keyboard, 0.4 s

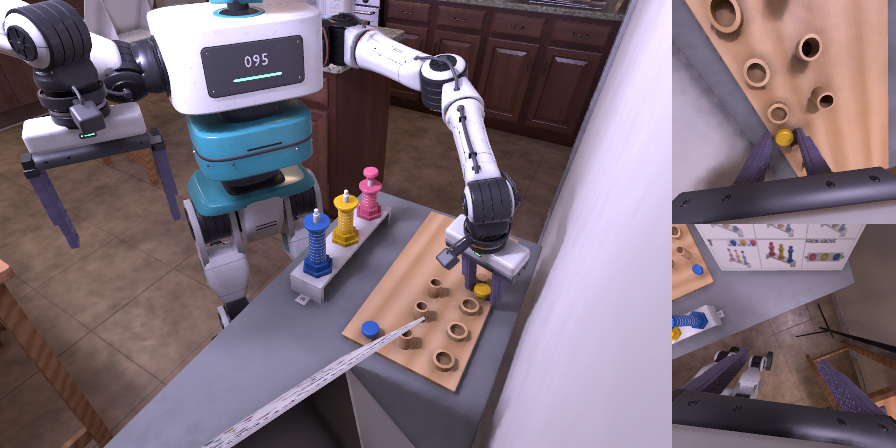R -308 379 478, 0 100 0, -89 0 -46, 128. L 281 597 547, 23 95 20, -67 0 74, 44. Base. Camera 626, 0 62 78, 100 0 0

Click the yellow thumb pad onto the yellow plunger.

L> x40
